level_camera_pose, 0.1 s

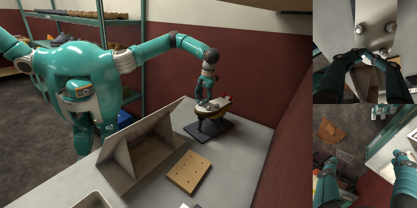R -671 132 438, 0 100 0, 100 0 7, 126, tips 0 -75 146, 12 74 147, -12 74 147. L 255 401 719, 1 100 0, 45 0 -89, 2, tips 0 12 144, 12 -2 142, -12 -12 146. Base. Camera 600, 2 51 86, 100 -4 0
R332533359500600500600500507126t500500500i500500500m500500500 L564600430501600500545500411002t500500500i500500500m500500500 B500500500

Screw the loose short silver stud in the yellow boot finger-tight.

R332533360 L563600430500600500502500400000t500480490i500496503m500519491
